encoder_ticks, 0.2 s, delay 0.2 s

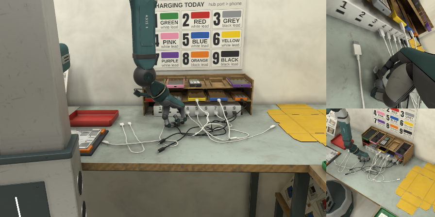R joints 76 60 121 -39 -15, 178 -443 822, -14 -7 -99, 44 -90 0, 5, tips 18 33 106, 18 61 108, 6 43 73. Torso joints 766. Base. Camera -742 -263 1178, 95 -14 -29, -15 -99 -3
2911,2734,3423,1603,1880,5,18,33,106,18,61,108,6,43,73,766,0,0,2048

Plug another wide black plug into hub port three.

2915,2752,3377,1644,2031,3,18,34,106,18,59,107,6,44,72,766,0,0,2048
